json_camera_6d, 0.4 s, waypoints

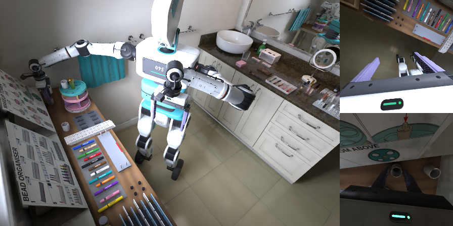R -834 -98 1323, -10 73 68, -36 -66 66, 54. L -10 41 846, -10 72 68, -92 -34 22, 128. Base. Camera 961, 10 -72 -68
{"right": {"position": [-0.834, -0.098, 1.323], "rotation": [-0.929, 0.179, -0.323, -0.356, -0.665, 0.657], "gripper": 0.054}, "left": {"position": [-0.010, 0.041, 0.846], "rotation": [-0.388, 0.602, -0.698, -0.916, -0.338, 0.218], "gripper": 0.128}, "base": [0.000, 0.000, 0.000]}

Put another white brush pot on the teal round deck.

{"right": {"position": [-0.835, -0.093, 1.329], "rotation": [-0.934, 0.165, -0.317, -0.341, -0.672, 0.657], "gripper": 0.054}, "left": {"position": [-0.010, 0.041, 0.846], "rotation": [-0.388, 0.602, -0.698, -0.916, -0.337, 0.218], "gripper": 0.128}, "base": [0.000, 0.000, 0.000]}
